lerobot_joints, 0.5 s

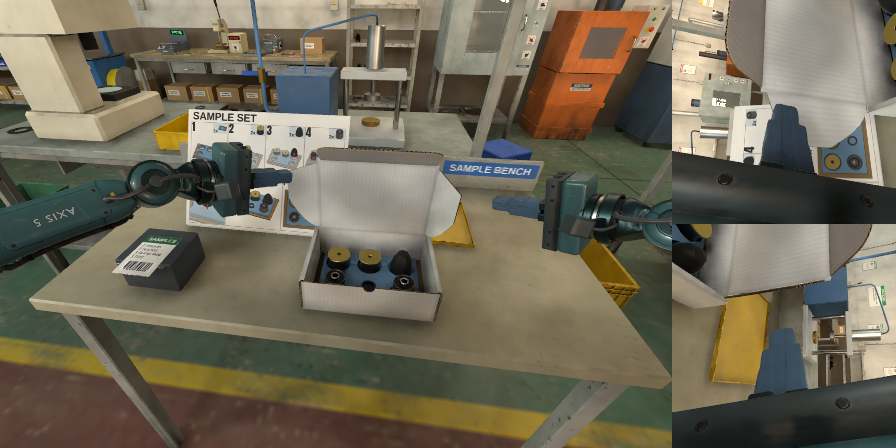R joints 67 65 -69 99 -67 22 -124, 595 -216 210, 68 67 -30, 21 21 95, 0. L joints 74 59 -76 99 -69 16 -119, 605 166 233, 67 -71 -22, -16 16 -97, 0. Torso joints 363. Base. Head 7 36. Camera 116 11 487, 81 10 -58, 12 -99 0
{"right_j1.pos": 67.2, "right_j2.pos": 64.6, "right_j3.pos": -69.1, "right_j4.pos": 99.1, "right_j5.pos": -67.5, "right_j6.pos": 22.5, "right_j7.pos": -123.8, "right_grip.pos": 0, "left_j1.pos": 74.3, "left_j2.pos": 59.3, "left_j3.pos": -76.2, "left_j4.pos": 99.1, "left_j5.pos": -69.1, "left_j6.pos": 16.5, "left_j7.pos": -119.1, "left_grip.pos": 0, "t1.pos": 362.6, "forward.pos": 0.0, "left.pos": 0.0, "turn_left.pos": 0.0, "pan.pos": 7.0, "tilt.pos": 35.6}

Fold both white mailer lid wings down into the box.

{"right_j1.pos": 67.2, "right_j2.pos": 64.5, "right_j3.pos": -69.1, "right_j4.pos": 99.0, "right_j5.pos": -67.5, "right_j6.pos": 22.4, "right_j7.pos": -123.9, "right_grip.pos": 0, "left_j1.pos": 67.7, "left_j2.pos": 53.8, "left_j3.pos": -66.7, "left_j4.pos": 83.5, "left_j5.pos": -58.7, "left_j6.pos": 28.1, "left_j7.pos": -136.9, "left_grip.pos": 0, "t1.pos": 362.6, "forward.pos": 0.2, "left.pos": -0.3, "turn_left.pos": 0.0, "pan.pos": 7.0, "tilt.pos": 35.6}
